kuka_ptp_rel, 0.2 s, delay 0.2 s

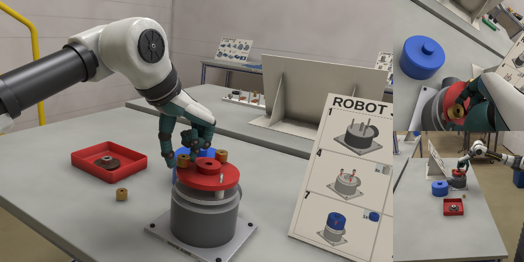R joints 22 63 89 53 -73 13, 493 -585 151, 0 0 -100, 97 -25 0, 18, tips 14 24 124, 15 69 125, 7 44 70, -10 41 63, -22 40 56. Torso joints 337. Base. Camera 80 -902 387, 77 54 -33, 60 -80 8

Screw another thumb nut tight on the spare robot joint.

PTP_REL {A1 10.00, A2 -3.52, A3 -10.56, A4 6.19, A5 -8.89, A6 -24.23}
GRIP(18.0)
SET_middle({middle_x 0.0, middle_y -0.1, middle_z 0.9})
